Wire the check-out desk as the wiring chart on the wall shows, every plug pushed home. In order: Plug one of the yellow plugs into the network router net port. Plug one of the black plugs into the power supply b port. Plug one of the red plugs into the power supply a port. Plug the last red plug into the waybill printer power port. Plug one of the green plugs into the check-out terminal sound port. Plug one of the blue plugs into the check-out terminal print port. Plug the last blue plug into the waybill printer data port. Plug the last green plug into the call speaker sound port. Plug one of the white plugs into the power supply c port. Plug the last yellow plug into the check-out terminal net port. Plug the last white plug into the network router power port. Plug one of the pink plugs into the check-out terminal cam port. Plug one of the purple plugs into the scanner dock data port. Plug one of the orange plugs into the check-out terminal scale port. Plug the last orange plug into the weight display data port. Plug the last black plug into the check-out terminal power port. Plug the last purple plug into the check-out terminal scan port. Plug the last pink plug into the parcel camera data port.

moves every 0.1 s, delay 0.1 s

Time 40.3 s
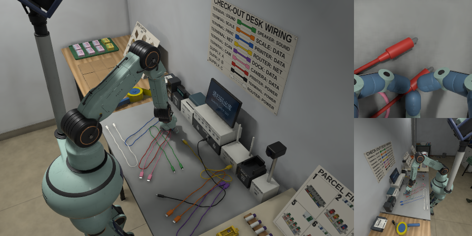C539 R493776570516586548596474514010t500488632i514507632m490506633e468638522

Rt500507496i490495495m509494493
Ri492496497
R500499500t500507496i496498500m509493493
R500495500i499499502
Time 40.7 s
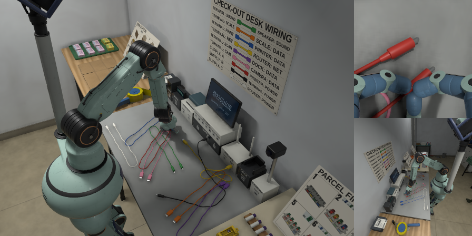C539 R493776569516586548596475514004t500489632i507504628m491507633e468638522

R500491500t500505497i498499500m507495495
R500488499i499500501m506495496
R500487500t500505497i499499500
R500486500
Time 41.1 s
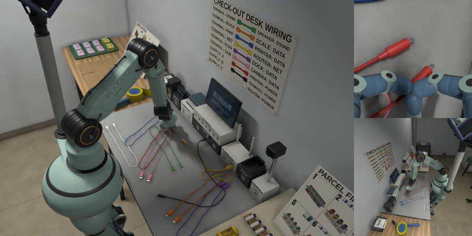C539 R493772569516587547596475514002t500490632i506504629m492506633e466635521

R500488500
R500491500
R500496500
R500498500
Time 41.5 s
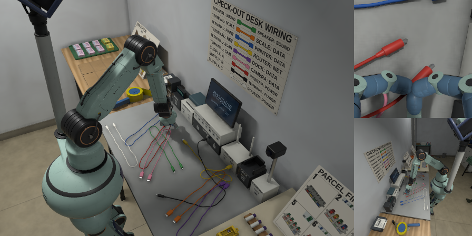C539 R493767569516587547596475514002t500490632i506504629m492506633e464630519

hold
hold
R500491500500503500500
R501482499500506500500
R503478494501509500500
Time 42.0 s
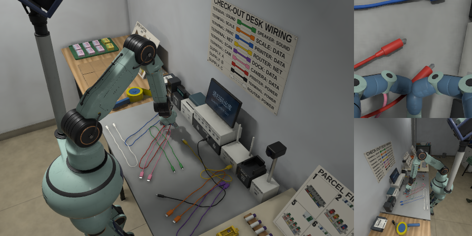C539 R493766569517587547596475512002t500490632i506504629m492506633e463629518

R505479490501513500500
R509481486501515499500
R510485483501516499500
R512491482501518499500
